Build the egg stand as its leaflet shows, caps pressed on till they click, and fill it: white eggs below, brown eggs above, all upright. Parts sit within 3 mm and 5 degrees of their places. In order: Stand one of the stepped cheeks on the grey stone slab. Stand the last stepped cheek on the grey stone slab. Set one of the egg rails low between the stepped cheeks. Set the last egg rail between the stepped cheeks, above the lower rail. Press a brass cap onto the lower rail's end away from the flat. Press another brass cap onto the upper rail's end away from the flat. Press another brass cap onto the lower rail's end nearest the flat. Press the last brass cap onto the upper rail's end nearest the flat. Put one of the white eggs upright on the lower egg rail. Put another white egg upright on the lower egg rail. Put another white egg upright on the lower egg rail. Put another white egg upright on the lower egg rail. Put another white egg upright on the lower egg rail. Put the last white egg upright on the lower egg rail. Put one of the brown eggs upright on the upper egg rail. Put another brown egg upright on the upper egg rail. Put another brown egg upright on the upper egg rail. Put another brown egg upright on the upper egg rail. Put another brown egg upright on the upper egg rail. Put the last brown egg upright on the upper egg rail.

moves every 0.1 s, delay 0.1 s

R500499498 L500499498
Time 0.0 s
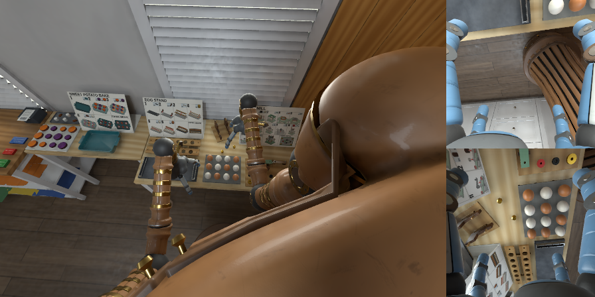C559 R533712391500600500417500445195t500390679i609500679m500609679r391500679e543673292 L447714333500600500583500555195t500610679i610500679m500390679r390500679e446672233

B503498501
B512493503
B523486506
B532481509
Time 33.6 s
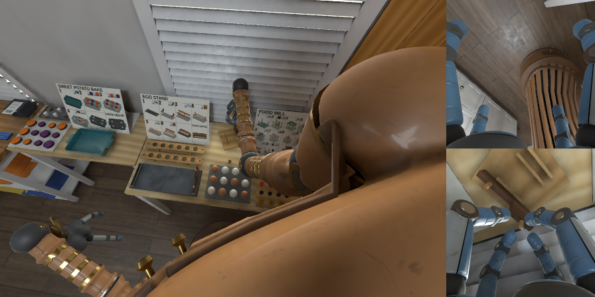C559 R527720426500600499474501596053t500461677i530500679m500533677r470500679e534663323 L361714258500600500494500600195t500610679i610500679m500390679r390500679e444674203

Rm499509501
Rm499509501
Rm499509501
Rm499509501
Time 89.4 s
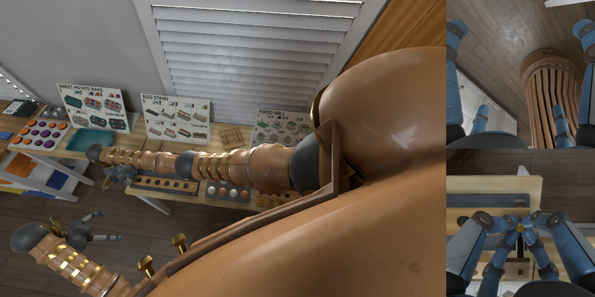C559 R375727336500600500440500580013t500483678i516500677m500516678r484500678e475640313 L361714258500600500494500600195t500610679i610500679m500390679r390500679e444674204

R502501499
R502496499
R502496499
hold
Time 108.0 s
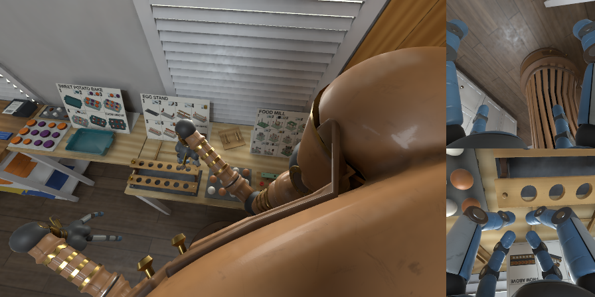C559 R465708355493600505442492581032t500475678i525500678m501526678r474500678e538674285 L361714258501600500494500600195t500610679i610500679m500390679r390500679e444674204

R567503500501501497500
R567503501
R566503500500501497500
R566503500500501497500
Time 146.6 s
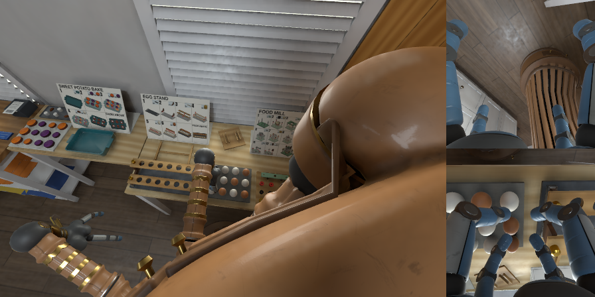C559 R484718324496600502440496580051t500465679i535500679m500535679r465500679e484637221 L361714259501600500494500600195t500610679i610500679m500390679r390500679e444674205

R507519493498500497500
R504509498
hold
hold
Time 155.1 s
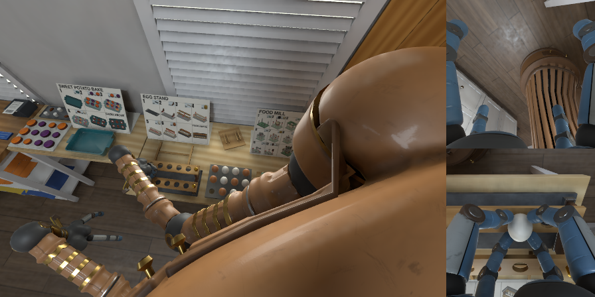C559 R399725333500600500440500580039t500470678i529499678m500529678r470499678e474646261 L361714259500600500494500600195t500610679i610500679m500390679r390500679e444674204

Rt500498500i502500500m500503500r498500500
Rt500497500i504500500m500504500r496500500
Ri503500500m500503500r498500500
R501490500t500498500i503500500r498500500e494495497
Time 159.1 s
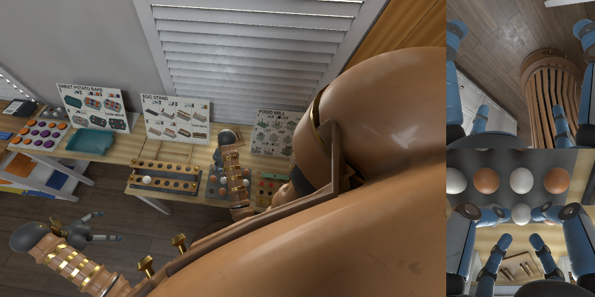C559 R508723351500600500440500580050t500465679i536500679m500535679r465500679e529670250 L361714259500600500494500600195t500610679i610500679m500390679r390500679e444674204

Re514503507
Re513503507
Re513502506
Re512502506
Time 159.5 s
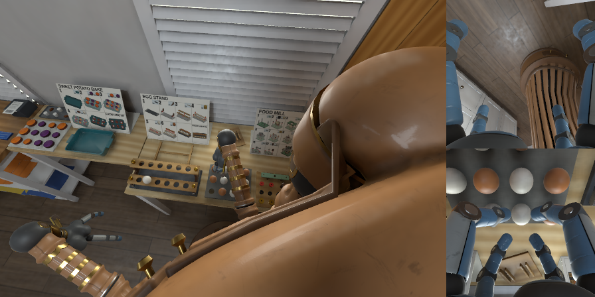C559 R508723350500600500440500580050t500465679i536500679m500535679r465500679e536671252 L361714258500600500494500600195t500610679i610500679m500390679r390500679e444674204

Re511502507
Re511502507
hold
Re510501506
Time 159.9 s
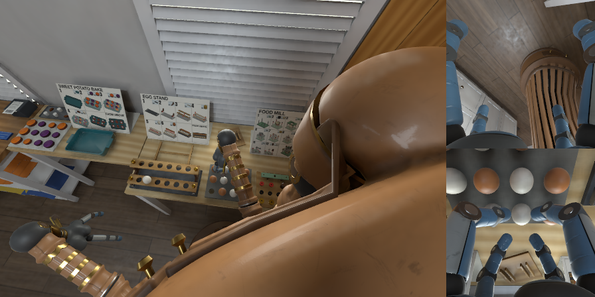C559 R508723351500600500440500580050t500465679i536500679m500535679r465500679e541672254 L361714259500600500494500600195t500610679i610500679m500390679r390500679e444674204

Re512501507
Re511501507
hold
Re508501506
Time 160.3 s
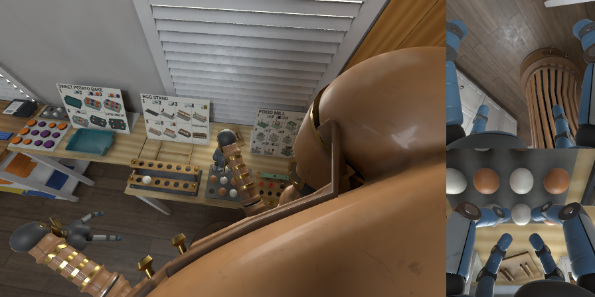C559 R508723350500600500440500580050t500465679i536500679m500535679r465500679e546673255 L360714259500600500494500600195t500610679i610500679m500390679r390500679e444674204

Re511501507
Re510501507
hold
Re507500505
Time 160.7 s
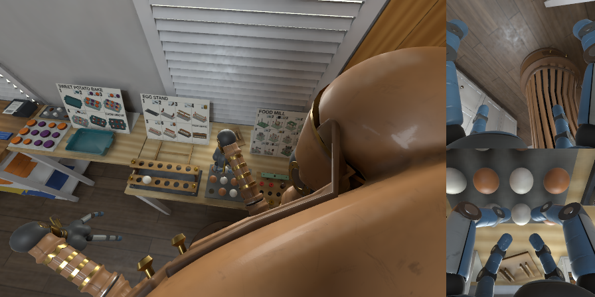C559 R508723351500600500440500580050t500465679i536500679m500535679r465500679e550673257 L360714258500600500494500600195t500610679i610500679m500390679r390500679e444674204

hold
hold
hold
R500508500
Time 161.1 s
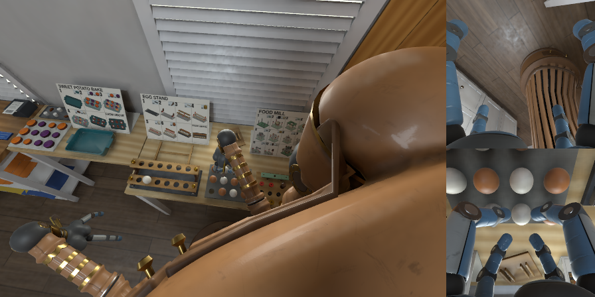C559 R508723351500600500440500580050t500465679i536500679m500535679r465500679e552673258 L360714258500600500494500600195t500610679i610500679m500390679r390500679e444674204

R500517501
R501521501
R501521500500500500500
R501517499
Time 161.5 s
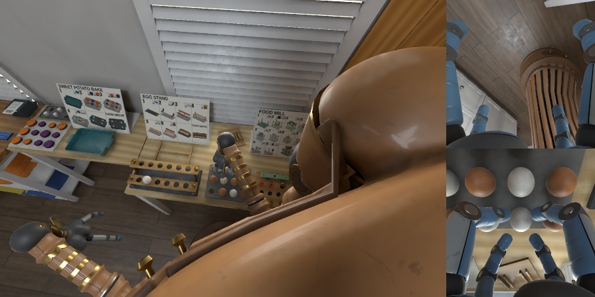C559 R508731351500600500440500580050t500465679i536500679m500535679r465500679e552673258 L360714258500600500494500600195t500610679i610500679m500390679r390500679e444674204

R500511499
R500506499
hold
hold
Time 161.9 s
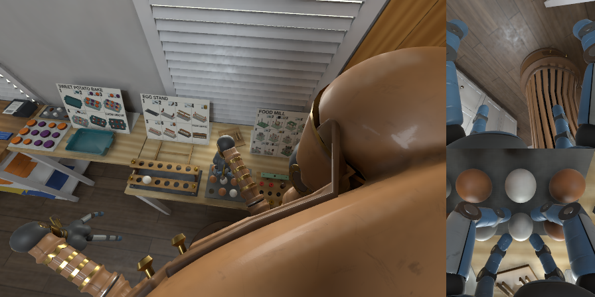C559 R507736351500600500440500580050t500465679i536500679m500535679r465500679e552673257 L360714258500600500494500600195t500610679i610500679m500390679r390500679e444674204

hold
R501499500t500505500i495500500m500495500r506500500
Rt500511500i489500500m500489500r511500500
Rt500511500i488500500m500488500r512500500
Rt500501499i498500498m500497498r503500498
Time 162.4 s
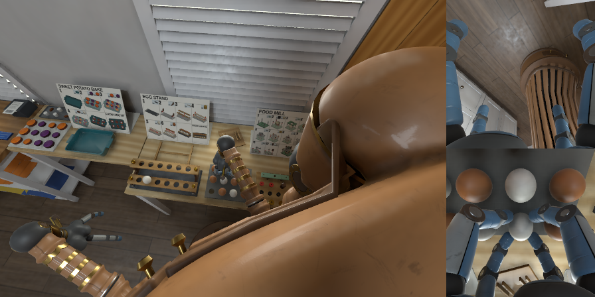C559 R507735351500600500440500580038t500471679i530500679m500529679r471500680e552673257 L360714258500600500494500600195t500610679i610500679m500390679r390500679e444674204

Rt500503497i495500496m500495496r506500496
Rt500506495i490500493m500490493r510500493
R501494500t500507496m500490495r510500495
R501484500i491499496m500491496
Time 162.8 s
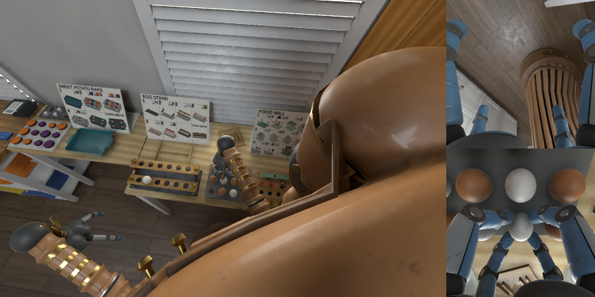C559 R507735351500600500440500580037t500471678i529500678m500528678r472500678e552673257 L360714258500600500494500600195t500610679i610500679m500390679r390500679e444674204

R495472501502500501500r509500496
R485461502503500502500
R472458505503500502500
R458464507502500502500
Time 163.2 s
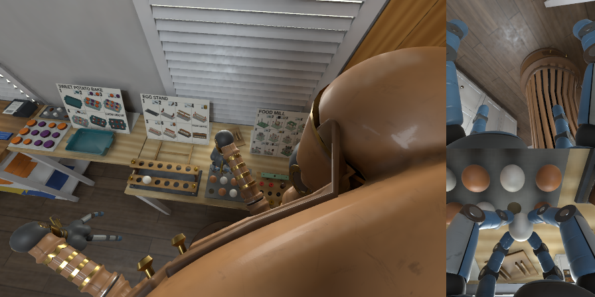C559 R503721352498600503440496580037t500471678i529500678m500528678r472500678e551673259 L360714259500600500494500600195t500610679i610500679m500390679r390500679e443674204

R448472508
R443481508500500501500
R440487506500500502500
R439490502
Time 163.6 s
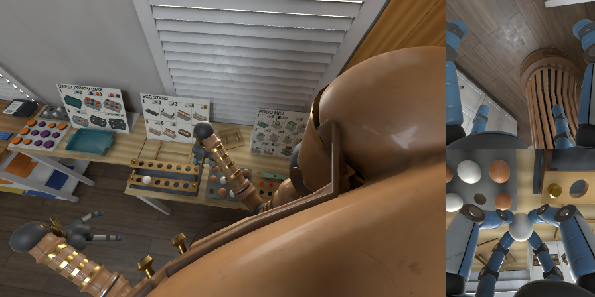C559 R479711356497600505440494580037t500471678i529500678m500528678r472500678e545674274 L361714258500600500494500600195t500610679i610500679m500390679r390500679e444674204

R438493499499500501500
R438495497
R438496494499499501500
R439496491499499501500
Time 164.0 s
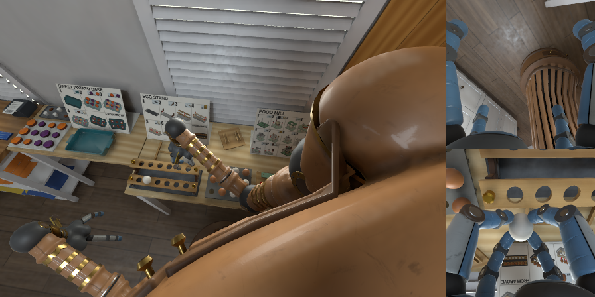C559 R451708356497600504440495580037t500471678i529500678m500528678r472500678e533672291 L361714258500600500494500600195t500610679i610500679m500390679r390500679e444674204

R440496489498500501500
R441496486
R441496484499500501500
R441498481499499500500
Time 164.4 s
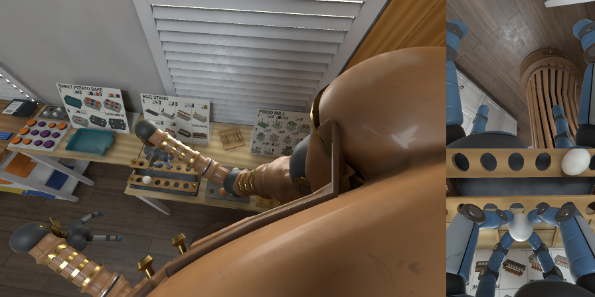C559 R424707351498600502440497580037t500471678i529500678m500528678r472500678e518666305 L361714258500600500494500600195t500610679i610500679m500390679r390500679e444674203

R442502479499499500500
R444506477499500501500
R449512476499500501500r509499496
R456519477
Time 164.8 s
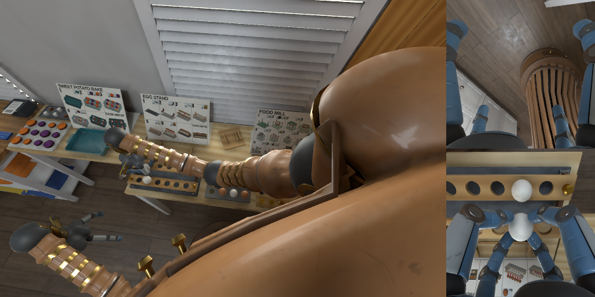C559 R399709342500600501440499580037t500471678i529500678m500528678r472500678e500657311 L361714258500600500494500600195t500610679i610500679m500390679r390500679e445674203

R468522482
R483521489499500501500
R494516495
R500507499
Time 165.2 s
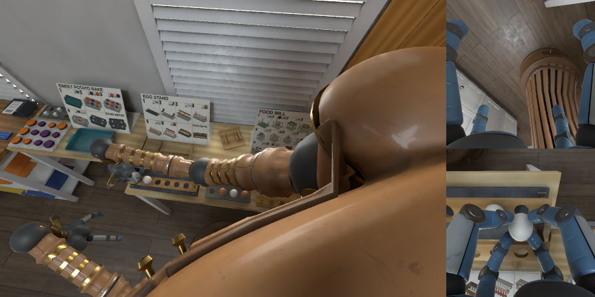C559 R387718335502600500440501580037t500471678i529500678m500528678r472499678e488650311 L361714258500600500494500600195t500610679i610500679m500390679r390500679e445674204

hold
hold
hold
R501508499
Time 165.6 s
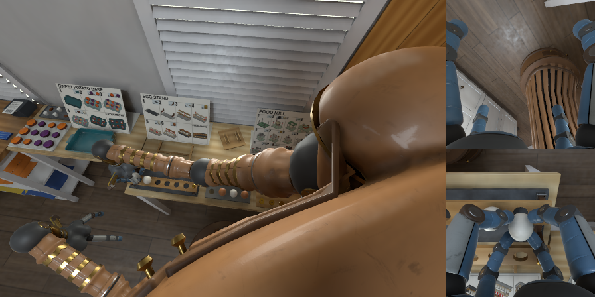C559 R386719335500600500440500580037t500471678i529500678m500528678r472499678e487650310 L361714258500600500494500600195t500610679i610500679m500390679r390500679e445674203

R501515499
R501514499
R501509500
R502504500
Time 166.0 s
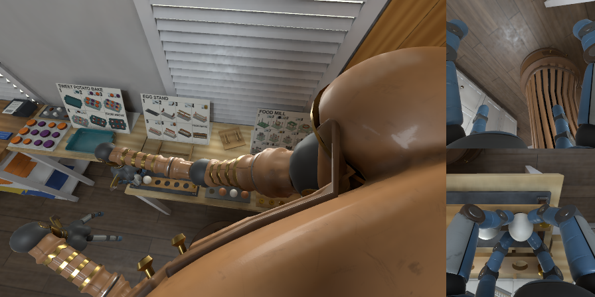C559 R386725335501600500440501580037t500471678i529500678m500528678r472499678e487650310 L361714258500600500494500600195t500610679i610500679m500390679r390500679e445674203

Rm501493497
hold
R501502500
hold
R502503499
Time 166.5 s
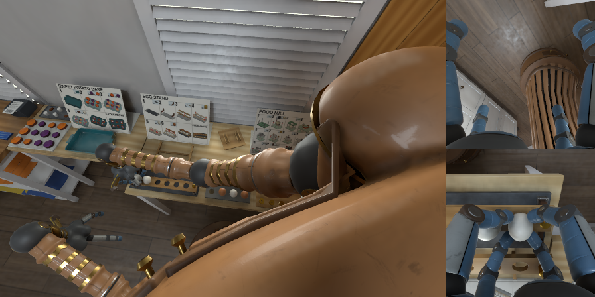C559 R386725335500600500440500580037t500471678i529499678m501527677r473499678e487650310 L361714258500600500494500600195t500610679i610500679m500390679r390500679e444674204

R502503498
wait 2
Rt500506497i493500497m500496498r506500497
R502503499t500502499i498500499m500498499r502500499
Rt500499500i501500500m500501500r499500500
Rt500499500r499500500
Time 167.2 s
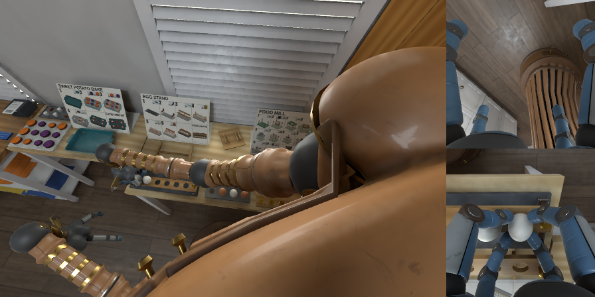C559 R386725335500600500440500580038t500470678i529499677m500528677r472499678e487651310 L361714258500600500494500600195t500610679i610500679m500390679r390500679e444674204

Rt500498500i502500500m500502500r498500500
Rt500498500i502500500m500502500r498500500
R502497499t500497500i503500500m500502500r498500500
R502486500t500499500i501500500
